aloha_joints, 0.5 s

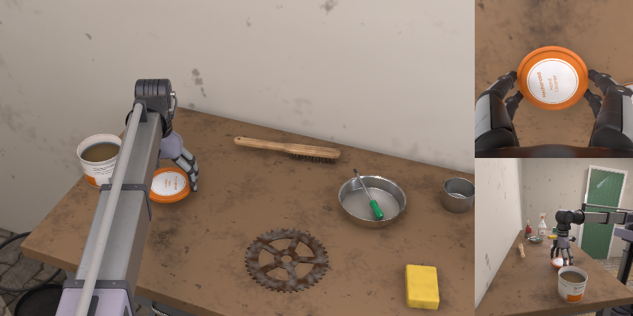R joints -21 195 201 0 -90 -89, 867 312 42, 0 -1 -100, -34 94 -1, 108, tips 19 -65 148, 18 60 147, -18 58 148, -18 -61 147. Torso joints 808. Camera -99 -341 1072, 69 33 -64, 40 -91 -4
[-0.367, 0.195, 0.201, -0.007, -1.574, -1.553, 0.86, 0.019, -0.065, 0.148, 0.018, 0.060, 0.147, -0.018, 0.058, 0.148, -0.018, -0.061, 0.147, 0.808]

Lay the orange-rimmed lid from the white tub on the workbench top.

[-0.367, 0.195, 0.200, -0.007, -1.574, -1.553, 0.74, 0.018, -0.054, 0.149, 0.018, 0.041, 0.149, -0.018, 0.045, 0.149, -0.018, -0.041, 0.149, 0.787]
